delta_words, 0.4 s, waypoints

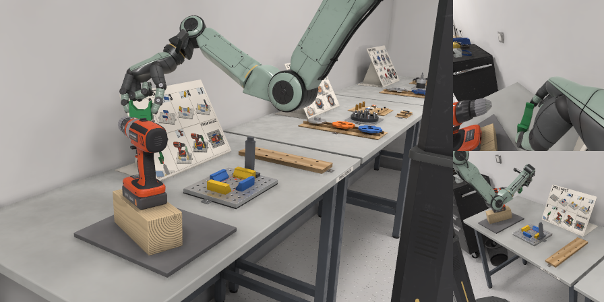R -223 261 1215, -5 87 -49, -99 0 10, 34, tips 19 19 149, 19 91 150, 8 54 76, -13 52 68. Base. Camera 527, 1 30 95, 100 -2 0

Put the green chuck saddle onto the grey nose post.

R right 120 down 12 away 82 cw 12 close 15t501514498i501487498m500500500r500500500 B500500500
